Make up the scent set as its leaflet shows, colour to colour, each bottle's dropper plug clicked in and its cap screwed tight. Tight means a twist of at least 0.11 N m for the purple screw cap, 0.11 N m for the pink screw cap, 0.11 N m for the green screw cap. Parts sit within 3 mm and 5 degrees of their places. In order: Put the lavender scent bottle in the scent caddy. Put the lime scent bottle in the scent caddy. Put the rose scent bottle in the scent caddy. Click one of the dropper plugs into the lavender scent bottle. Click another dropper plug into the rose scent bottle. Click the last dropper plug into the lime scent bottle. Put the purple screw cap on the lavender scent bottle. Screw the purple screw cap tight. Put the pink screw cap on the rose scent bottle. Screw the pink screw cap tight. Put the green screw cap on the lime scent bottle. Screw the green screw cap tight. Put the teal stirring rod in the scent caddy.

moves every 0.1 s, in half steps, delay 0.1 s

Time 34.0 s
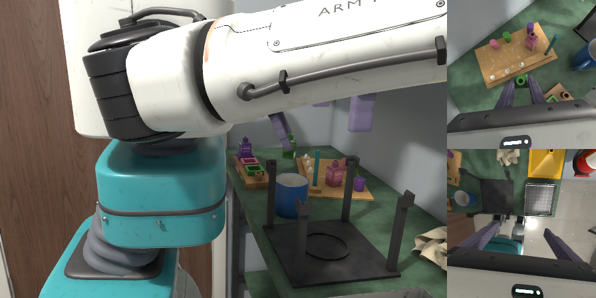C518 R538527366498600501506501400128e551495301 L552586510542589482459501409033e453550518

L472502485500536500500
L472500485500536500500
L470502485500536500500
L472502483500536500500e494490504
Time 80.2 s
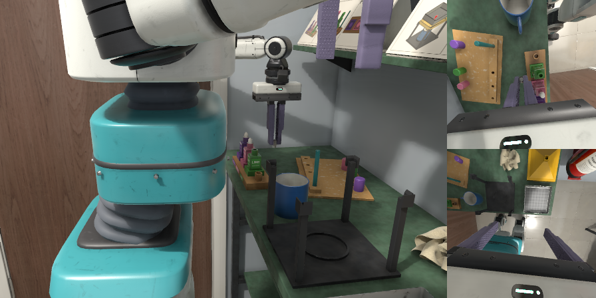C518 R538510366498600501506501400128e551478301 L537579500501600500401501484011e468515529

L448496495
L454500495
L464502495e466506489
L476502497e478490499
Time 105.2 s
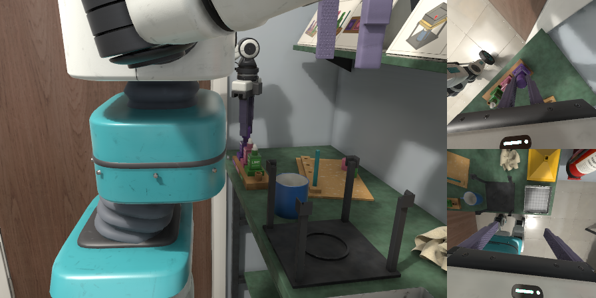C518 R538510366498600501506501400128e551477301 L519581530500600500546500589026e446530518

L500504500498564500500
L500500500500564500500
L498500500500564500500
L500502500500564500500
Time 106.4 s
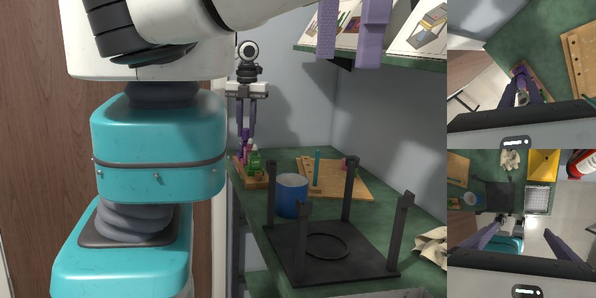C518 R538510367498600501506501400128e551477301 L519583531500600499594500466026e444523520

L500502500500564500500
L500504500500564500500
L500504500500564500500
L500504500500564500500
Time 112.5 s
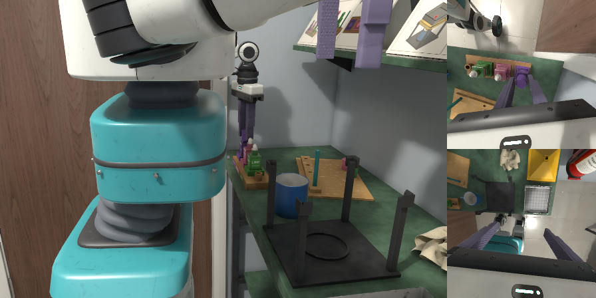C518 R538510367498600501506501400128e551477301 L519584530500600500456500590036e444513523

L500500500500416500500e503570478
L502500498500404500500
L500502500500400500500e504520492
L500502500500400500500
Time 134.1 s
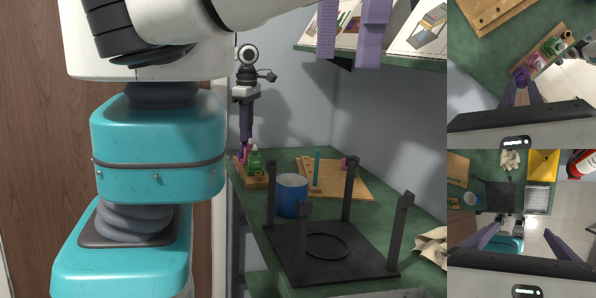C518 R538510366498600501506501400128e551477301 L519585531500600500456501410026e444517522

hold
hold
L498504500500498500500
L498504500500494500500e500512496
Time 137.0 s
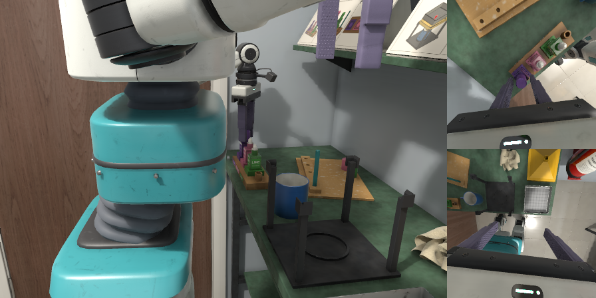C518 R538510366498600501506501400128e551478301 L519584531500600500456501410046e450542511

L510458502e505458532
L520460503500496500500e515452536
L538474507498494502500e525442541
L554490509498492502500e537432545
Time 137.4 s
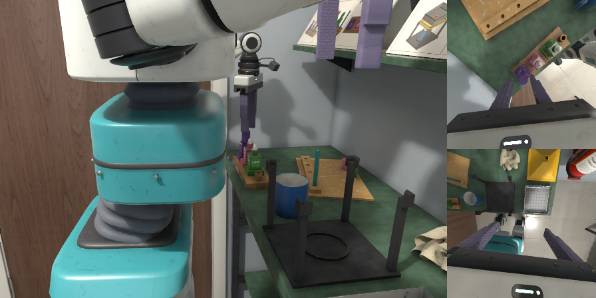C518 R538510366498600501506501400128e551478301 L522576531500600501457501410046e451533518

L562504508500492500500e545440539
L562512506500492500500
L556526499500494500500
L548540491500496498500
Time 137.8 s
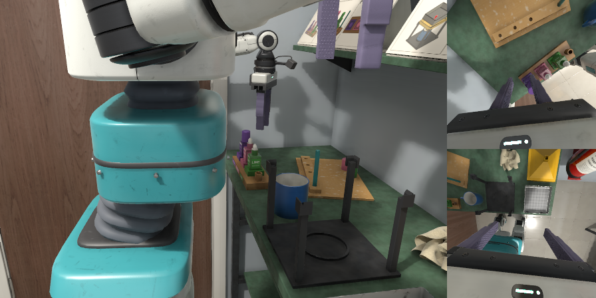C518 R538510366498600501506501400128e551477301 L534576533499600500463500407046e460519527

L542552485e532482509
L538556481e536480509
L536556483e536490505
L534554485e532524495
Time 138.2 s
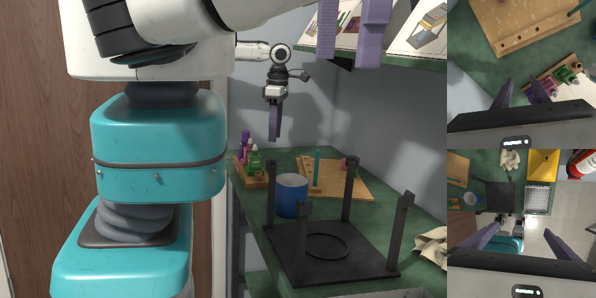C518 R538510366498600501506501400128e551478301 L542585531498600500465499407046e469513530

L530548485e526544489
L524540487
L516526494
L510514496
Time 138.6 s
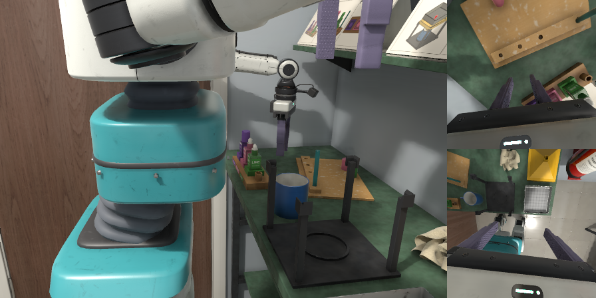C518 R538510367498600501506501400128e551478301 L549597528499600500464500407046e475519528

L504506498
hold
hold
hold
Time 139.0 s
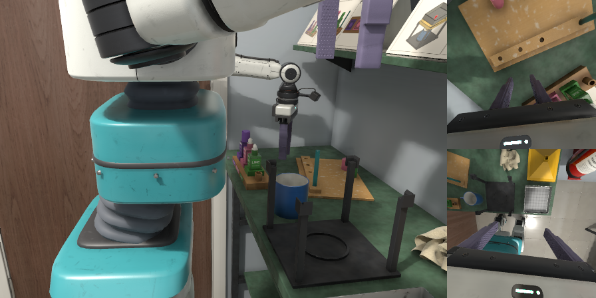C518 R538510367498600501506501400128e551477301 L551599527499600500464500407046e476522528

L504500500
L510502498
L520504495
L532506493
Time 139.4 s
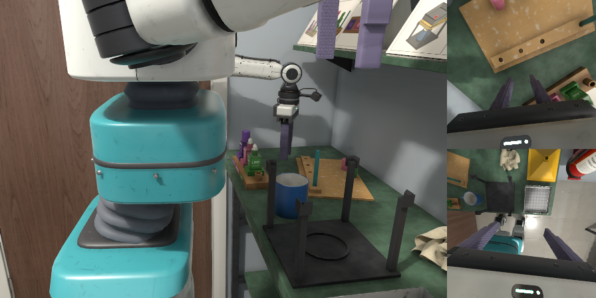C518 R538510367498600501506501400128e551477301 L552599527499600500464500407046e477523527

L544508491
L554508489
L560506488502500500500
L560506490
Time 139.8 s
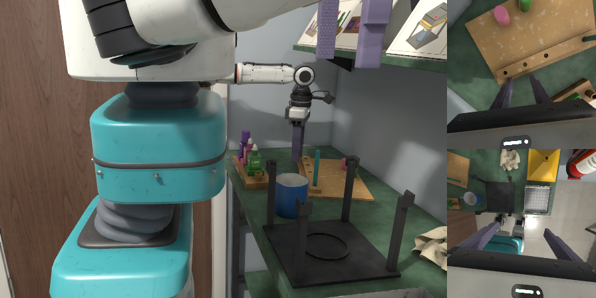C518 R538510367498600501506501400128e551477301 L562600525499600500464499407046e486530523

L560504490
L560500490
L558500491
L558502489
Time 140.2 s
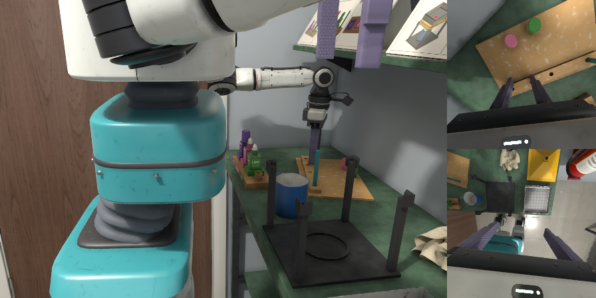C518 R538510367498600501506501400128e551477301 L574601523499600500464500407046e499535517

L558502487
L558502487
L556504487
L554506483
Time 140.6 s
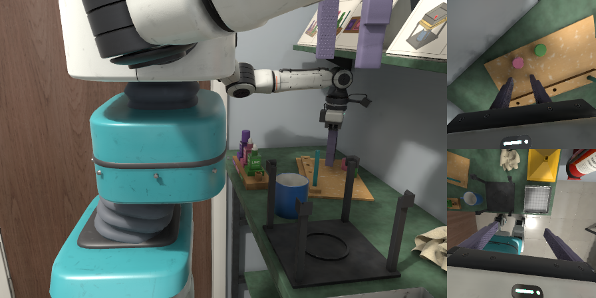C518 R538510367498600501506501400128e551477301 L588602520499600500464500407046e512535510

L544508483
L536506487
L524504491
L516502496
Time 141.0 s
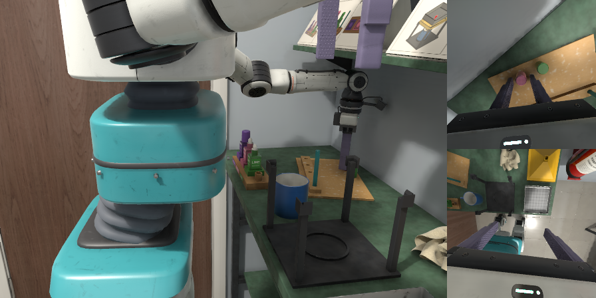C518 R538510366498600501506501400128e551477301 L597603517499600500464500407046e523533503

hold
hold
L500502500
hold
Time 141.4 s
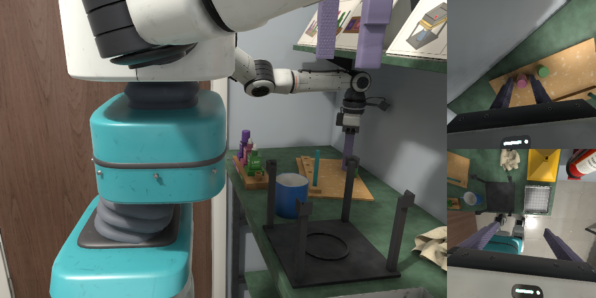C518 R538510367498600501506501400128e551477301 L598603517499600501464500407046e525533502

L500500500500500500490
hold
L500500498500500500473
hold
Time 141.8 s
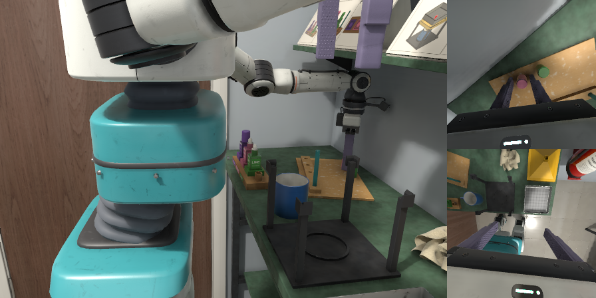C518 R538510367498600501506501400128e551478301 L598603517499600501464500407034e525533502

hold
hold
L500500500500500500492
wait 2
L498496500
L496490500
L492482500
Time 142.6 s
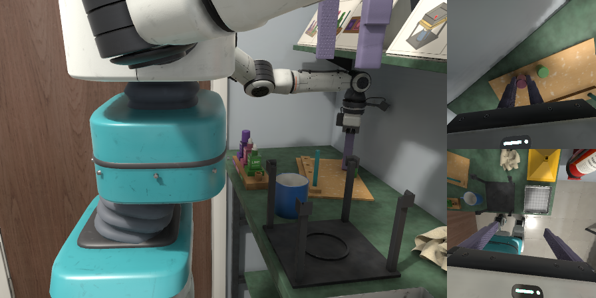C518 R538510366498600501506501400128e551478301 L598603516499600501464500407026e524533502

L482478500
L466482499
L450490499
L440496500
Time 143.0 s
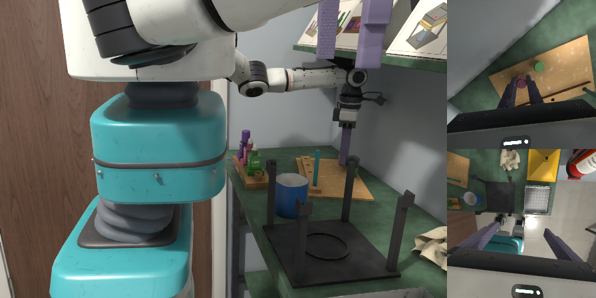C518 R538510366498600501506501400128e551478301 L594599516500600501464501407026e519534506

L436498504
L438500504
L440500504
L438500502
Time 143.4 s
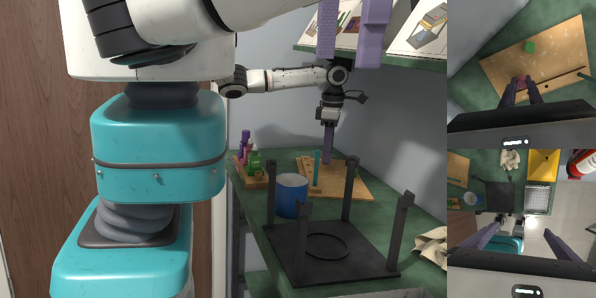C518 R538510367498600501506501400128e551478301 L582598517500600501464501407026e505536514

L436498500
L438498498
L440498500
L438498502
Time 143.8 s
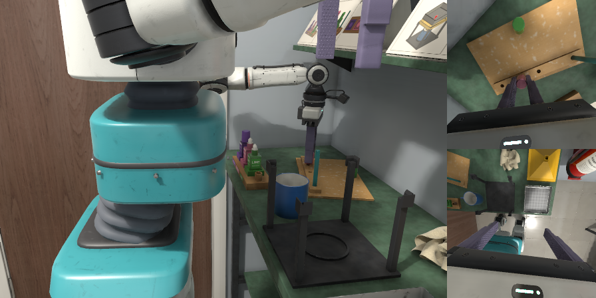C518 R538510367498600501506501400128e551478301 L567598516500600501464501407026e492534520

L438496502498498500500
L444486501498494500500e449454527
L452476501498488502500
L458464503500482502500
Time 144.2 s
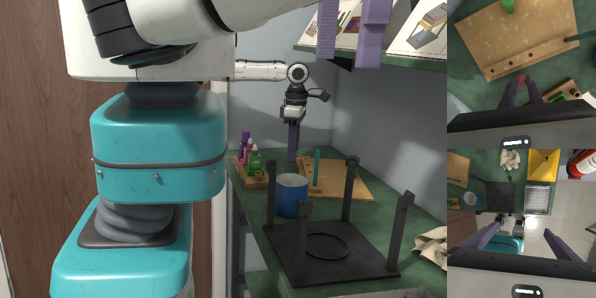C518 R538510367498600501506501400128e551478301 L554596517500600501466501406026e479527526

L460456503500480502500
L462450503500478502500
L464448503498478500500e464480503
L464450501498478500500
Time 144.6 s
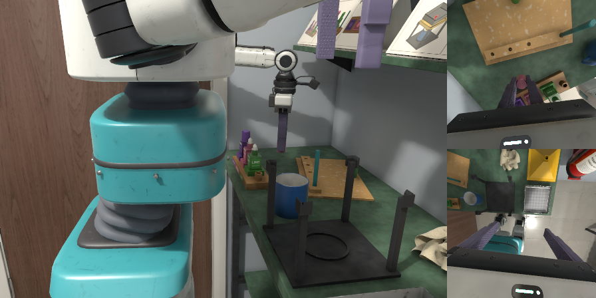C518 R538510367498600501506501400128e551478301 L545587517500600501481501402026e471514530

L462452501500478502500
L458460501500478502500
L454470499500478502500
L446484497500480502500e456522483
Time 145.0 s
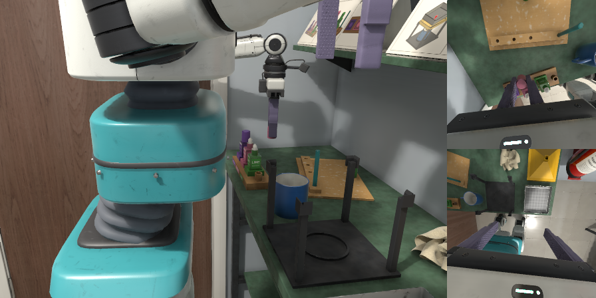C518 R538510366498600501506501400128e551477301 L537577517500600500497500400026e463520527

L444496495500482502500e450506485
L450504495500484502500e452500487
L462504495500488502500e464504487
L474502497500492502500
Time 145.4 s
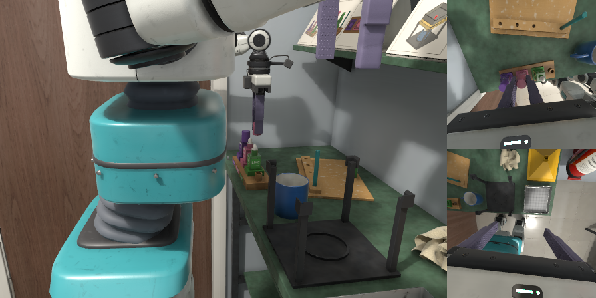C518 R538510366498600501506501400128e551478301 L526575516500600500511500401026e452523523

L484502498500494500500
L492506498
L498508498
L500510498
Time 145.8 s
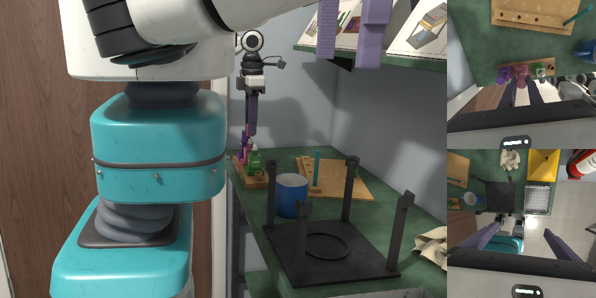C518 R538510367498600501506501400128e551477301 L522576515500600500516500401026e448525521

L500510498
L500512500
L498510502
L500508500
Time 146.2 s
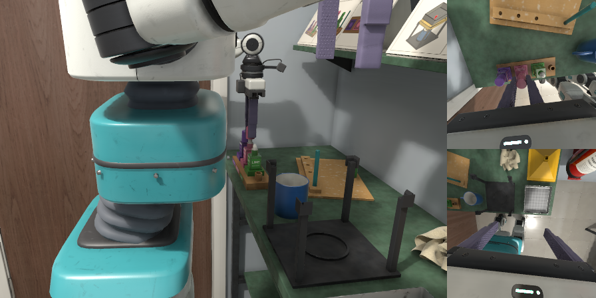C518 R538510366498600501506501400128e551477301 L522578515500600500516500401026e448526520

L500506500
L500504500
hold
hold
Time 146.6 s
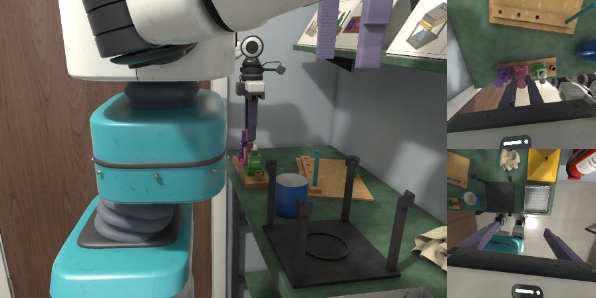C518 R538510366498600501506501400128e551477301 L521579515500600500516500401026e447526520

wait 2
L502500498
L502502498
L500504500
L500506500
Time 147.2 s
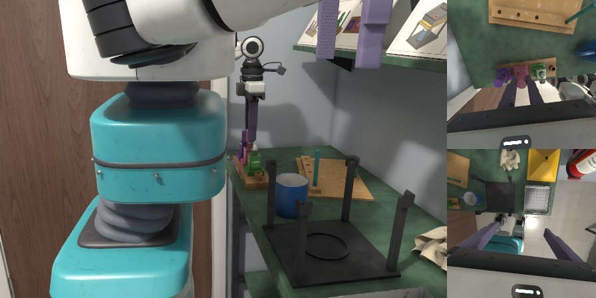C518 R538510366498600501506501400128e551477301 L522580515500600500516500401026e448526520

L500506500
L500506502
L500508502
L500508500
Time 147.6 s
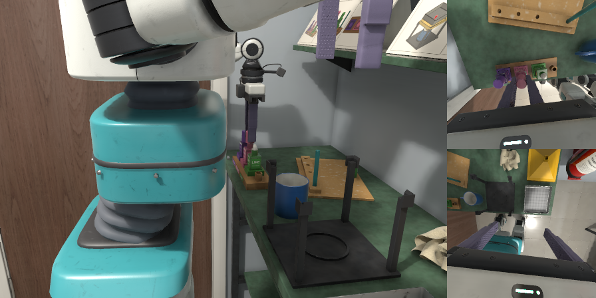C518 R538510366498600501506501400128e551477301 L522581515500600500516500401026e447526520

L500508500
L500508500
L500508500
L500506500
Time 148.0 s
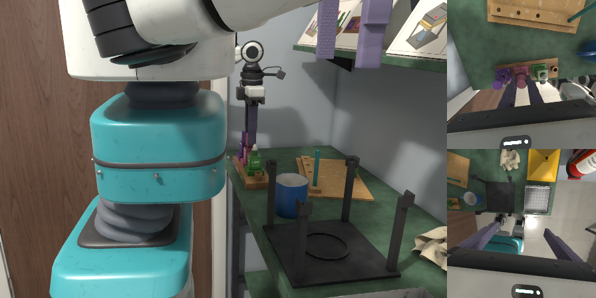C518 R538510367498600501506501400128e551477301 L522583515500600500516500401026e447526520

L500506500
L500506500
L500500500
hold
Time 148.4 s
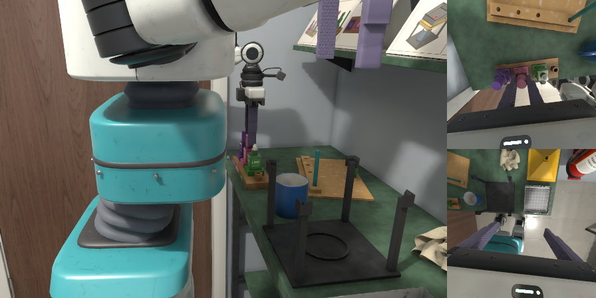C518 R538510366498600501506501400128e551477301 L522583515500600500516500401026e447526520

hold
hold
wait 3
L502502500500508500500
L502502500500518500500
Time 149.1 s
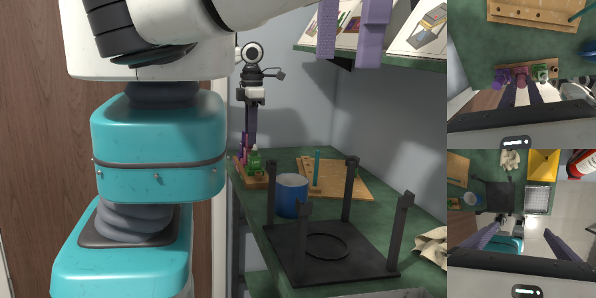C518 R538510366498600501506501400128e551477301 L522583515500600500515500401026e447527520

L500504502500532500500
L500504502500546500500
L500502502500554500500
L500502500500558500500
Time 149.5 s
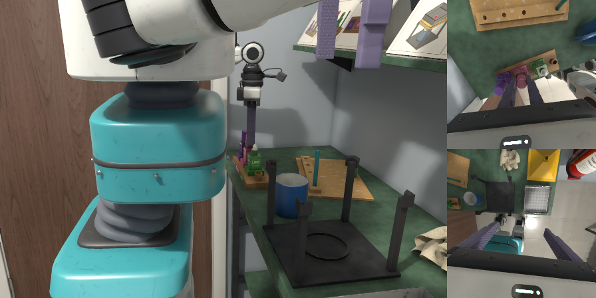C518 R538510366498600501506501400128e551477301 L522583515499600500487500401026e447525520

L500504500500558498500
L500504500500556498500
L502502500500556500500
L502502502500558500500
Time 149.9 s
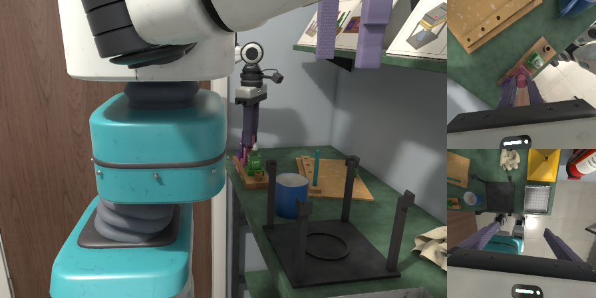C518 R538510366498600501506501400128e551477301 L522583515500600500452500412026e447523521

L500502502500558500500
L500504500500556498500
L500502500500556498500
L502502502500556500500
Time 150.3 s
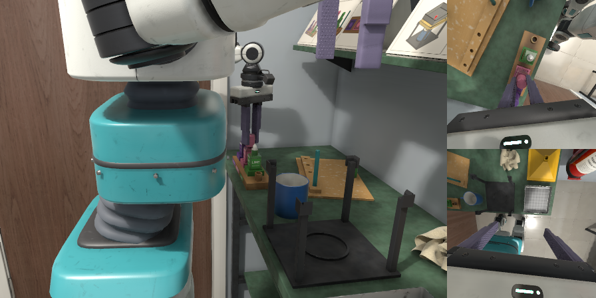C518 R538510366498600501506501400128e551477301 L522584515500600500417500445026e447521522

L502502502500556500500
L500502502500556500500
L500502500502556498500
L500504500502556498500
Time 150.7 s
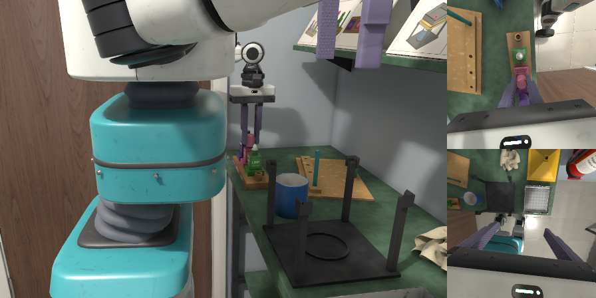C518 R538510366498600501506501400128e551477301 L522584515500600500401500485026e447519523

L502502502500556500500
L502502502500556500500
L502502502500556500500
L502502502500556498500
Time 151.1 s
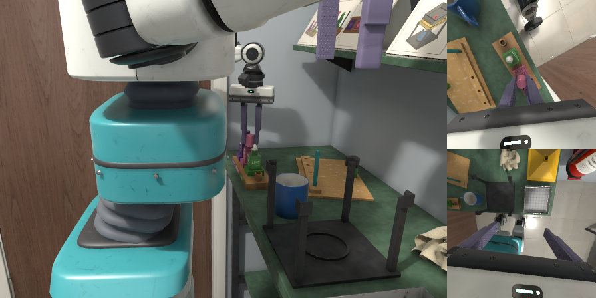C518 R538510366498600501506501400128e551477301 L522584514500600500404500527026e447517523

L502502502500556498500
L502504500500556498500
L502502500500556498500
L502502502500556500500
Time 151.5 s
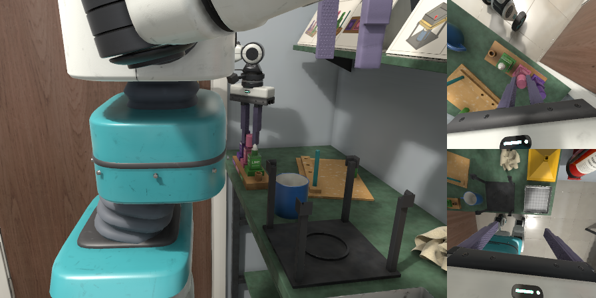C518 R538510366498600501506501400128e551477301 L522584514500600500424500565026e447516524

L502502502500556500500
L502502500500556498500
L502502500500556498500
L502502500500554498500
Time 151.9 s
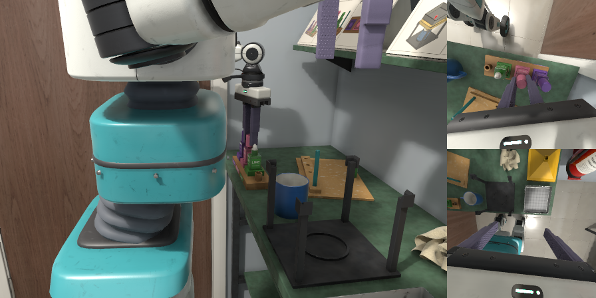C518 R538510366498600501506501400128e551477301 L521584514500600500458500591026e447515524

L502502500500542500500
L502502500500526500500
L500502500500512498500
L500502500500504498500
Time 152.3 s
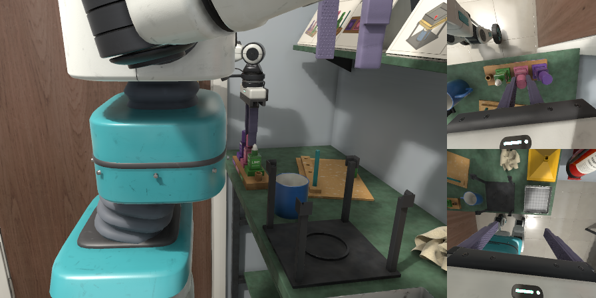C518 R538510366498600501506501400128e551477301 L521584514500600500484500599026e448514525

hold
hold
L502502500500500500515
L502500500500500500511e500508498
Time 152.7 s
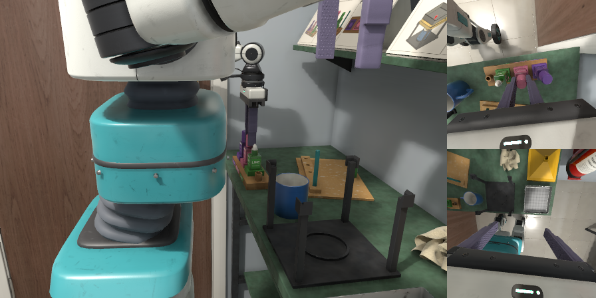C518 R538510366498600501506501400128e551477301 L521584514500600500485500599026e447514524

hold
L500500502500496500500
L500500502500484500500e498518494
L500500500500468500500e496536488
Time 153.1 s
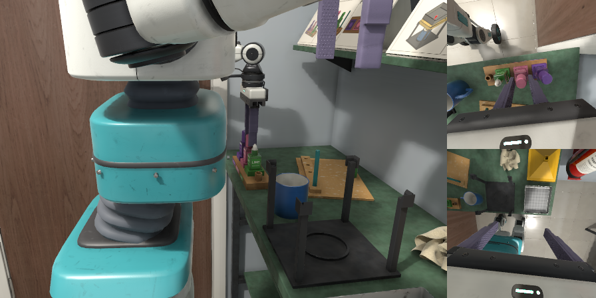C518 R538510366498600501506501400128e551477301 L521584515500600500482500598037e447515524

L500502498500440500500
L500502500500414500500e500532488
L500500500500402500500
L500500500500400500500e500516494
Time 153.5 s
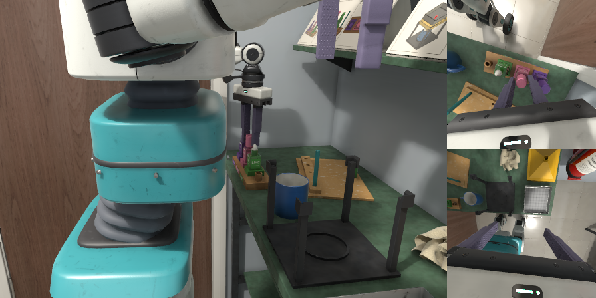C518 R538510366498600501506501400128e551477301 L522584514500600500436500577037e447522522

L500500500500400500500
L500500500500400500500e500514494
L500500500500400500500
L498500500500400500500
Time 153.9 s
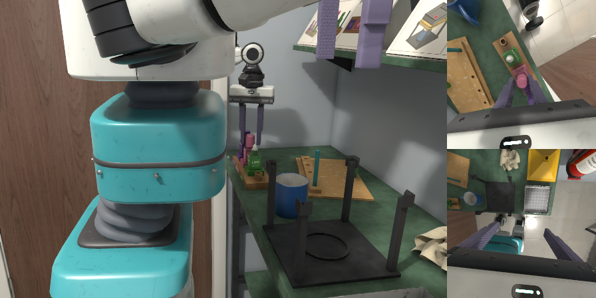C518 R538510366498600501506501400128e551477301 L522584515501600500402500521037e447526520

L500500500500400500500e504518492
L500500500500400502500e502500502
L500500500500400502500
L500500500500400500500e502504498
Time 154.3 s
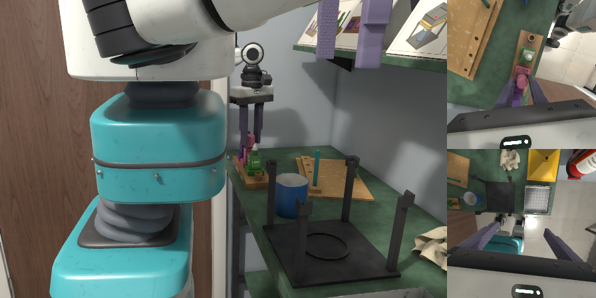C518 R538510366498600501506501400128e551477301 L522584515500600500420500440037e447529519

L500500500500400500500e498488506
L500500500500400500500e500490504
L502500500500398500500e502504498
L500500500500398500500e500500500
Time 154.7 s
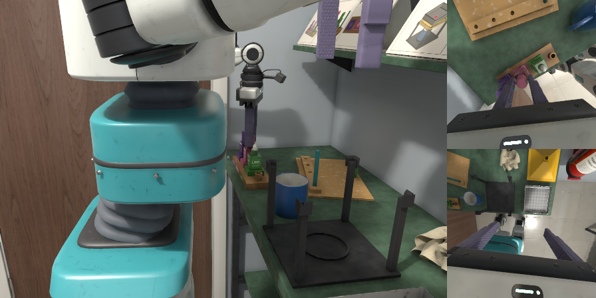C518 R538510366498600501506501400128e551477301 L522584515500600500474500403037e447528519

L498500500500400500500
L500498500500400500500e500496502
L500500500500400500500e500494502
L500500500500400500500e500494502
